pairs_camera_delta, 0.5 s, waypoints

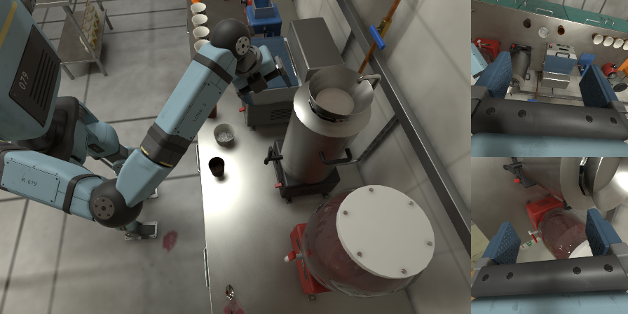R 78 -166 651, 50 33 80, 85 -39 -37, 91. L -389 -496 395, 2 47 88, -14 -87 47, 94. Camera 1078, -2 -47 -88

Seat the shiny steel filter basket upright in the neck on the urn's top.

R: position x=-25 y=+4 z=-2 rotation rx=+0.0 ry=-0.4 rz=+0.2 grip=+3 | L: position x=+0 y=-1 z=+1
